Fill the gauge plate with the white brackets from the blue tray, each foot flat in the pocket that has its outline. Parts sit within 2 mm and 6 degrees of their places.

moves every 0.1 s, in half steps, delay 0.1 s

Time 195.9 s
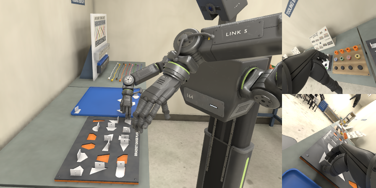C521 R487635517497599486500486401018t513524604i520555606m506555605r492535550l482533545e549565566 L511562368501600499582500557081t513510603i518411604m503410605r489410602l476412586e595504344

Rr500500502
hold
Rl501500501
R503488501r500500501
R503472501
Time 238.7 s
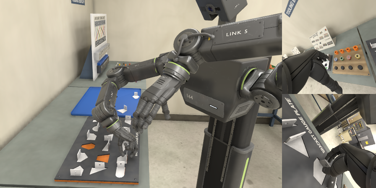C521 R492633432502596473600500506020t512522605i520556606m505555606r492534555l482532549e473575511 L511562368501600499582500557081t513510603i518411604m503410605r489410602l476412586e595504344

R501420502l500500501e484442504
R501400502e484432504
R503390501e484422504
R503406501e488430502
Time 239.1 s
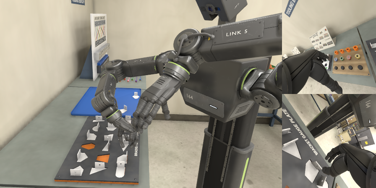C521 R492619432501596472600501506020t512522605i520556606m505555606r492534555l482532550e471565512 L511562368501600499582500557081t513510603i518411604m503410605r489410602l476412586e595504344

R503440501
R502470499
hold
hold
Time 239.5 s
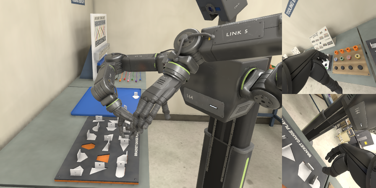C521 R492612432501596473600500506020t512522605i520556606m505555606r492534555l482532550e470559512 L511562368501600499582500557081t513510603i518411604m503410605r489410602l476412586e595504344

hold
R503500501
R498502505
R487506516497502499500
R470514535493502498500
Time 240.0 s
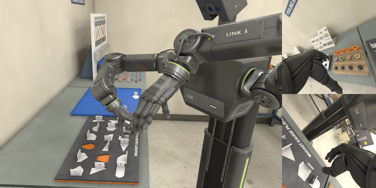C521 R491612432502596472600500506020t512522605i520556606m505555606r492534555l482532550e470559513 L511562368501600499582500557081t513510603i518411604m503410605r489410602l476412586e595504344

R452522559489504498500e526520563
R434532587485504499500e539522586
R418540623484506502500e552512604
R407544661485506506500e569500621
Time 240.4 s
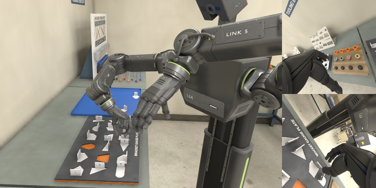C521 R481617444502594465600499504020t512522605i520556606m505555606r492534555l482532550e476562525 L511562368501600499582500557081t513510603i518411604m503410605r489410602l476412586e595504344

R406542703488506513500e586478630
R411532745493502520500
R434524784501494525500
R474518816513480529500
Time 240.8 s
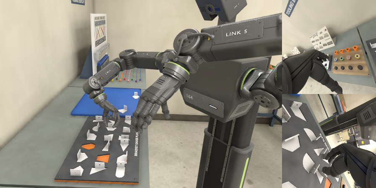C521 R466623479494591459600508502020t512522605i520556606m505555606r492534555l482532550e491556546 L511562368501600499582500557081t513510603i518411604m503410605r489410602l476412586e595504344

R525510837523468526500
R570496848528456524500
R582494854535446530500
R568498850541426540500e623388526
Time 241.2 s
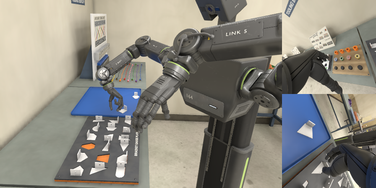C521 R471625533486594468595522523020t512522605i520556606m505555606r492534555l482532550e514538561 L511562368501600499582500557081t513510603i518411604m503410605r489410602l476412586e595504344

R553494837547406544500e597406508
R550480806549388535500
R558460767550382520500
R569448722548384503500
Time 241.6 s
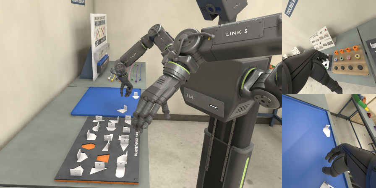C521 R479623584480596481562528573020t512522605i520556606m505555606r492534555l482532550e528525562 L511562368501600499582500557081t513510603i518411604m503410605r489410602l476412586e595504344

R575442681543394490500
R575444643538408481500
R567452609531426480500e537470490
R552462576523444481500e529480493
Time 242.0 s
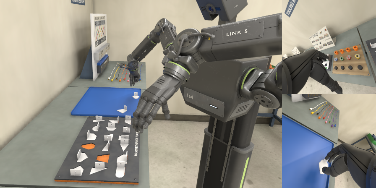C521 R490615610494600494516507598020t512522605i520556606m505555606r492534555l482532550e536518560 L511562368501600499582500557081t513510603i518411604m503410605r489410602l476412586e595504344

R535476547514464486500
R519488523
R510494509
R505496502502498499500
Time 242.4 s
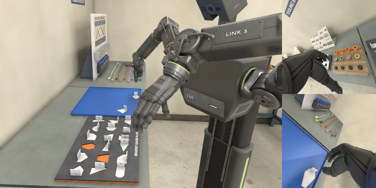C521 R494612616500600499501501600020t512522605i520556606m505555606r492534555l482532550e538516560 L511562368501600499582500557081t513510603i518411604m503410605r489410602l476412586e595504344

hold
hold
R504502499
R502520499
R501542497
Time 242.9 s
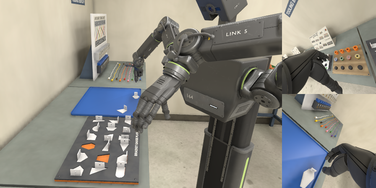C521 R495612617500600500501500600020t512522605i520556606m505555606r492534555l482532550e538517560 L511562368501600499582500557081t513510603i518411604m503410605r489410602l476412586e595504344

R501564497
R504576499503500501500
R504572499
R503560497e486542514
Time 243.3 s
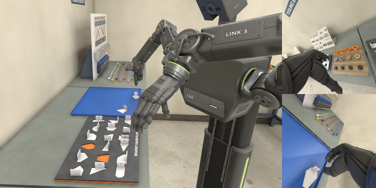C521 R495622617500600500501500600020t512522605i520556606m505555606r492534555l482532550e534523562 L511562368501600499582500557081t513510603i518411604m503410605r489410602l476412586e595504344

R503538497
hold
hold
hold
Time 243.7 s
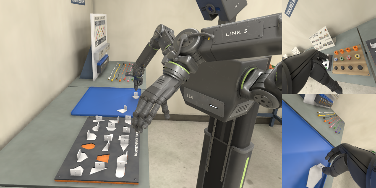C521 R495628616500600501501499600020t512522605i520556606m505555606r492534555l482532550e533527563 L511562368501600499582500557081t513510603i518411604m503410605r489410602l476412586e595504344

hold
R501510502t500504500i500496500m500496500
R501522502t500506500i500494500m500494500
R500532500i500494500m500494500
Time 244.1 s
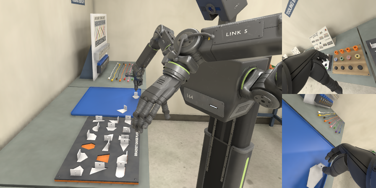C521 R495630617500600501501499600015t512525605i520553606m505552606r492534555l482532550e532528564 L511562368501600499582500557081t513510603i518411604m503410605r489410602l476412586e595504344

R500534500t500505500i500494500m500493500
R502528499t500505500i500494500m500493500
R502520499t500505500i500494500m500493499
R504510499t500505500i500494499
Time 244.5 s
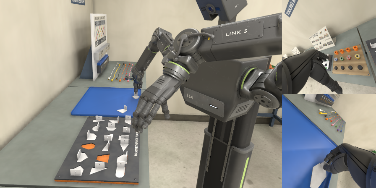C521 R494635617500600501501499600002t512531605i520546606m506545606r492534555l482532550e530531564 L511562368501600499582500557081t513510603i518411604m503410605r489410602l476412586e595504344

Rt500502499i500497499m500498499
Rt501507497i499497498m499496498
Rt502512495i498496498m499494497r500500498l500501498
Rt502515494i498494497m499493496l501500498
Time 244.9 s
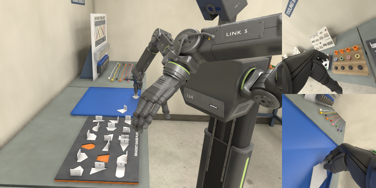C521 R495635616500600501501499600000t512532604i520544605m505544605r492534555l482533550e530532564 L511562368501600499582500557081t513510603i518411604m503410605r489410602l476412586e595504344

R502496499t502514495i499494498r500500497
R502482499l501500498
R502460499r500500498
R503430501498500501500r500500498l500500498
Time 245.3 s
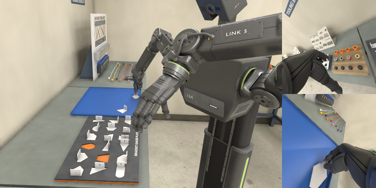C521 R494633616500600501501499600000t513532604i520543605m505543605r492534552l483533547e531530564 L511562368501600499582500557081t513510603i518411604m503410605r489410602l476412586e595504344

R504412499e531442486
R502426499t501513495r500500498l500500498
hold
R502480499m500494497r500500498l500501498
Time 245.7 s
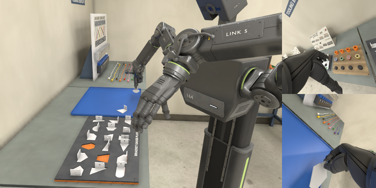C521 R495622616500600500501500600000t512532604i520543605m505543605r492534550l482533545e535522562 L511562368501600499582500557081t513510603i518411604m503410605r489410602l476412586e595504344

R502494499
hold
Rr499501499l500501499
hold
hold
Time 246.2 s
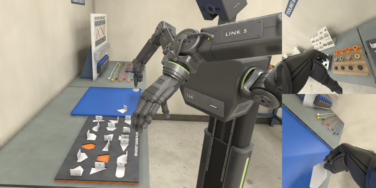C521 R494622617500600500501500600000t512532604i520543605m506543605r492534548l482534543e535522562 L511562368501600499582500557081t513510603i518411604m503410605r489410602l476412586e595504344

R504498499
Rr500501499l500501500
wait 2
B502502505
B506508518
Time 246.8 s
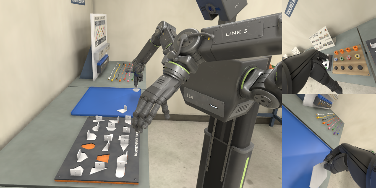C521 R494622616500600500500500600000t512532604i520543605m506543605r491536547l482535543e535522561 L511562368501600499582500558081t513510603i518411604m503410605r489410602l476412586e596504344

B512515536
B516522551
B519526559
R502494493502500499500 B520526560
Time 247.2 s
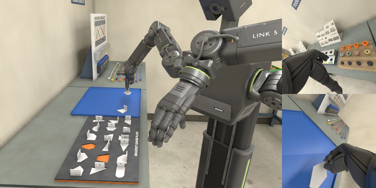C521 R473621591500600500487500599000t512532604i520543605m506543605r491536547l482535543e522521543 L524562347501600499573500568081t513510603i518411604m503410605r489410602l476412586e612504335

B518523554
B513517541
B507509522
hold
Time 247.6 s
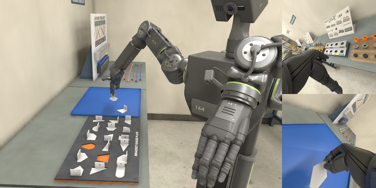C521 R458621566500600501475499597000t513532604i520543605m506543605r491536547l482535543e511522524 L538562330501600500564500577081t513510603i518411604m503410605r489410602l476412586e626504330

hold
hold
hold
hold
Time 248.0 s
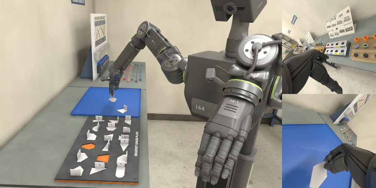C521 R458622567500600500475500597000t512532604i520543605m506543605r491536547l482535543e511522524 L537562332501600499564500577081t513510603i518411604m503410605r489410602l476412586e625504330

hold
hold
Rt502514495
hold
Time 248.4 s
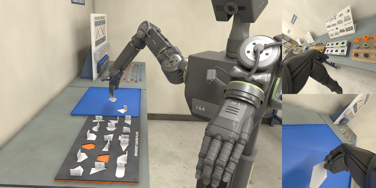C521 R458621567500600500475500597000t513532604i520543605m506543605r491536547l482535543e511522524 L538562331501600499564500577081t513510603i518411604m503410605r489410602l476412586e625504330

hold
hold
hold
hold
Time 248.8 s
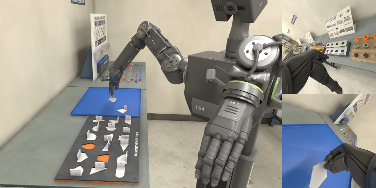C521 R458621567500600500475500597000t513532604i520543605m506543605r491536547l482535543e511522524 L538562331501600500564500577081t513510603i518411604m503410605r489410602l476412586e625504329

hold
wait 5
R502498476500506500500
R501498451500514500500
R499498423499528498500
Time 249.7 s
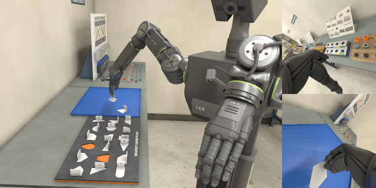C521 R458622565500600500476500597000t513532604i520543605m506543605r491536547l482535543e511521524 L538562331501600499564500577081t513510603i518411604m503410605r489410602l476412586e625504330

R499498406497538499500
R499498396497546499500
R498498394497550499500e473508491
R498498394497552497500e469516492
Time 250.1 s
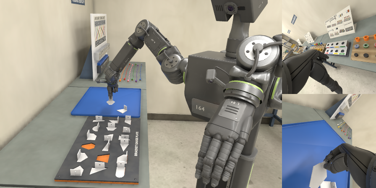C521 R457621551500600499496501600000t513532604i520543605m506543605r491536547l482535543e507521522 L538562331501600499564500577081t513510603i518411604m503410605r489410602l476412586e625504330

R498498394497554497500e467518491
R498498392495554498500e454512481
R500498393496554500500e446506471
R499500391496554500500e441500462
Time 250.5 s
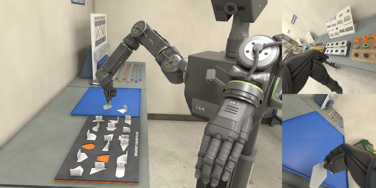C521 R456621534501600498525502597000t513532604i520543605m506543605r491536547l482535543e501522520 L538562331501600499564500577081t513510603i518411604m503410605r489410602l476412586e625504330

R499500391496554500500e439502459
R500500393495554498500e441502458
R500500393495554498500e446504458
R500500393496554500500e448508460
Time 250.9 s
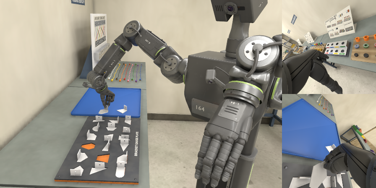C521 R456621519500600496549503587000t513532604i520543605m506543605r491536547l482535543e494522515 L538562331501600499564500577081t513510603i518411604m503410605r489410602l476412586e625504330

R500500393496552500500e454508462
R500498393496552500500e456510463
R500498393496554500500e458512462
R498498392496554501500e462510463
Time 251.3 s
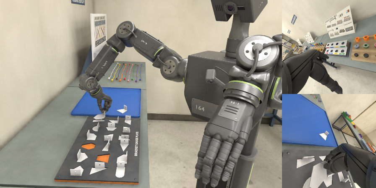C521 R455621500498600495574505567000t513532604i520543605m506543605r491536547l482535543e485523507 L538562331501600499564500577081t513510603i518411604m503410605r489410602l476412586e625504330

R498500392496554501500e464510462
R498500392494554502500e466508461
R500498393494554502500e468506461
R499498391494554502500e470504460
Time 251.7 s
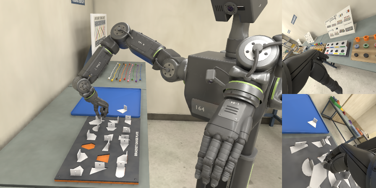C521 R455621483496600495590506542000t513532604i520543605m506543605r491536547l482535543e479525501 L538562331501600499564500577081t513510603i518411604m503410605r489410602l476412586e625504330

R500498393496554501500e472502459
R498498392497554503500e475510467
R498500394497554503500e479518478
R498512398495546504500
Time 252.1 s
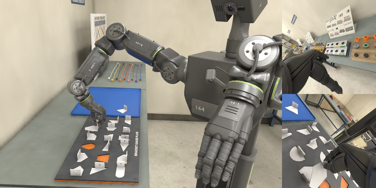C521 R454621466493600496599507514000t513532604i520543605m506543605r491536547l482535543e475526495 L538562331501600499564500577081t513510603i518411604m503410605r489410602l476412586e625504330

R500528408494536502500
R499542436496522501500
R499546464
R501536485
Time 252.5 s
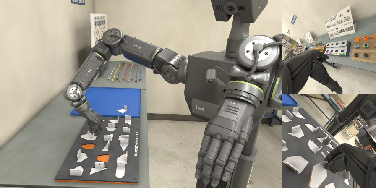C521 R454626452492600496600508496000t513532604i520543605m506543605r491536547l482535543e471534494 L538562331501600499564500577081t513510603i518411604m503410605r489410602l476412586e625504330

hold
Ri498495498m498495498
hold
hold
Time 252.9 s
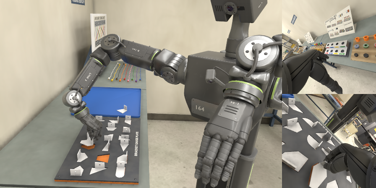C521 R454630451491600495600508495000t513532604i520543605m506544606r491536547l482535543e471537494 L538562331501600499564500577081t513510603i518411604m503410605r489410602l476412586e625504330

hold
hold
hold
hold
R503502503499494498500
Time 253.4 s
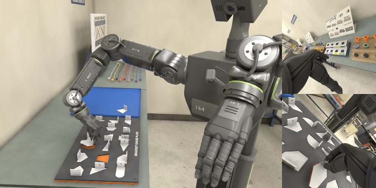C521 R454630451491599495599509495000t513533604i520544605m505544606r491536547l482535543e471537494 L538562331501600500564500577081t513510603i518411604m503410605r489410602l476412586e625504330

R503506503499488498500
R503510503499488498500
R504512500499490498500
R504514500
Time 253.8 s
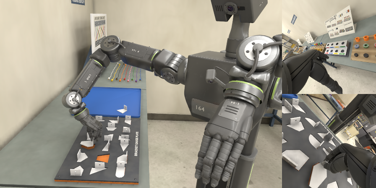C521 R454631451493600494600507500000t513533604i520544605m505544606r491536547l482535543e470539494 L538562331501600499564500577081t513510603i518411604m503410605r489410602l476412586e625504330

R504514500
R505510502
R508504503
R507500502502500499500
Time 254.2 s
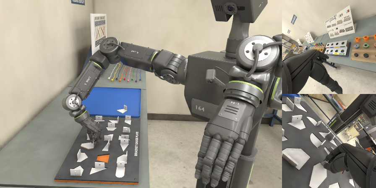C521 R454634452493600494600507501000t513533604i520544605m505544606r491536547l482535543e470540493 L538562331501600499564500577081t513510603i518411604m503410605r489410602l476412586e625504330

R504498500503500497500
R502500499507500495500
R499500498506500493500t501514495
R499502498506500493500
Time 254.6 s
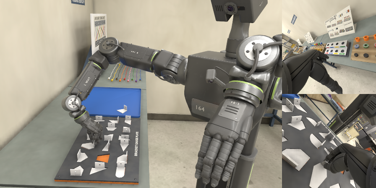C521 R454634452496600497600504502000t512533604i520544605m505544606r491536547l482535543e469540491 L538562331501600499564500577081t513510603i518411604m503410605r489410602l476412586e625504330

R497502497505500496500
R499502498503500497500
hold
hold
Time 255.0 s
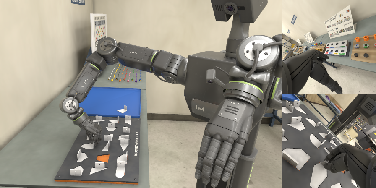C521 R454634451498600499600502502000t512533604i520544605m505544606r491536547l482535543e467540488 L538562331501600499564500577081t513510603i518411604m503410605r489410602l476412586e625504330

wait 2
Rt500510496i499495498m500496498
Rt500503499i500498499m500498499
Rt500499500i500501500m500501500
Rt500499500i500501500m500501500
Rt500498500i500502500m500502500
Rt500498500i500502500m500502500
Rt500494500i500507500m499507500r500500501l500499501
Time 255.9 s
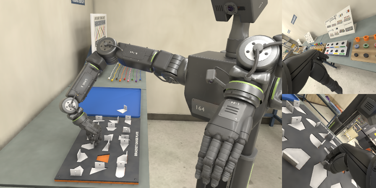C521 R454635451498600499600502502002t512531604i520546606m505546606r491536547l482535543e467540488 L538562331501600500564500577081t513510603i518411604m503410605r489410602l476412586e625504330

Rt500492500i500510500m500510499r500499504l500500502
Ri500508500r500499503l500499503
Rr500499506l501498505
Rm501501500
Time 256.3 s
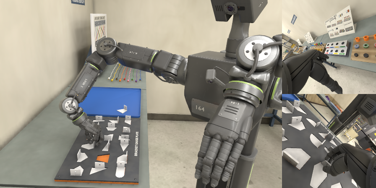C521 R454635451498600499600502502019t512524604i520555606m505555605r491535550l481535545e467540488 L538562331501600499564500577081t513510603i518411604m503410605r489410602l476412586e625504330

Rt501500500l500500502
Rr500500502l500500501
Rl500500501
R503494501e496494491
R503476501e502474493
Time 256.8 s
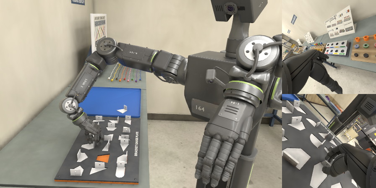C521 R454634451498600499600502502020t513523604i520556606m505556605r492534555l482533549e467540488 L538562331501600499564500577081t513510603i518411604m503410605r489410602l476412586e625504330

R508456505e507456497
R529446525500496500500l500500501e517434504
R552446553502490499500e530418518
R573462581502484499500e537418524
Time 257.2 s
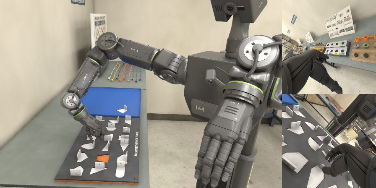C521 R457628454498600499600502504020t513523604i520556606m505556605r492534555l482533550e469531488 L538562331501600500564500577081t513510603i518411604m503410605r489410602l476412586e625504330

R587478600502478499500
R590490614502474499500
R588496621501472497500
R582498625501472497500
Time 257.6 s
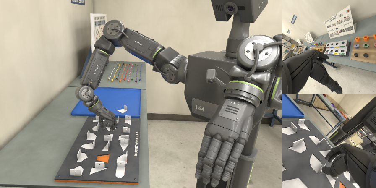C521 R470625471498600499599502517020t513523604i520556606m505556605r492534555l482533550e476519492 L538562331501600500564500577081t513510603i518411604m503410605r489410602l476412586e625504330

R575498630501472497500
R565498633504470499500
R556498637504470499500
R547498641504470499500
